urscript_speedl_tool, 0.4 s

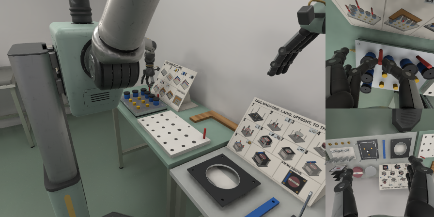R 313 123 400, 0 100 0, -50 0 87, 126, tips 0 -75 145, 23 74 147, 0 74 147, -23 74 147. L -100 528 1462, -3 100 4, 57 5 -82, 6, tips 0 14 144, 23 -77 145, 0 -10 146, -23 -78 145. Base. Camera 622, 0 45 89, 100 -1 0

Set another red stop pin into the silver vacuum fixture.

speedl(in_tool([0.000, 0.000, 0.000, 0.00, 0.00, 0.00]), a=5) # right
rq_move(0) # right
set_thumb([0.000, 0.000, 0.000]) # right
set_index([0.000, 0.000, 0.000]) # right
set_middle([0.000, 0.000, 0.000]) # right
set_ring([0.000, 0.000, 0.000]) # right
speedl(in_tool([0.000, 0.000, 0.012, 0.00, 0.00, 0.00]), a=5) # left
rq_move(255) # left
set_thumb([0.000, 0.000, 0.000]) # left
set_index([0.000, 0.000, 0.000]) # left
set_middle([0.000, 0.000, 0.000]) # left
set_ring([0.000, 0.000, 0.000]) # left
set_base([0.000, 0.000, 0.000])
